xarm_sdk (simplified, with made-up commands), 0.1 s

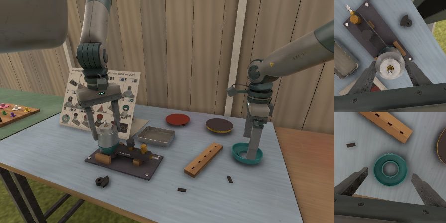R 482 -439 58, 0 0 -100, 100 9 0, 121. L 306 33 108, 0 0 -100, -87 49 0, 72. Base. Camera -105 -379 431, 83 36 -42, 39 -92 -2
right.set_servo_cartesian([482.0, -438.7, 58.3, 179.8, 0.3, 95.3])
right.set_gripper_position(800)
left.set_servo_cartesian([306.1, 32.6, 107.6, 179.9, -0.2, -119.4])
left.set_gripper_position(481)
base.move(0.0, 0.0, 0.0)

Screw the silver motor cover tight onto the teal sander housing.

right.set_servo_cartesian([481.7, -438.8, 58.4, 179.8, 0.3, 95.3])
left.set_servo_cartesian([306.0, 32.9, 108.2, 179.8, -0.1, -119.6])
left.set_gripper_position(447)
